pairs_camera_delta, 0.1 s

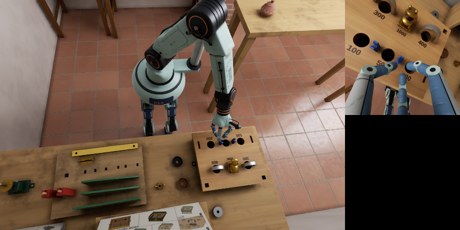R 246 111 989, 5 82 57, -98 14 -12, 23, tips 0 -21 145, 16 9 145, -16 10 145. Base. Camera 1870, 7 -43 -90

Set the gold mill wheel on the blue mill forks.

position x=-45 y=-4 z=-14 rotation rx=+2.6 ry=-5.6 rz=-4.9 grip=-2 thumb thumb_x=+0 thumb_y=+2 thumb_z=-1 index index_x=-3 index_y=-2 index_z=-1 middle middle_x=+3 middle_y=-2 middle_z=-1 | base forward=+0 left=+0 turn_left=+0.0
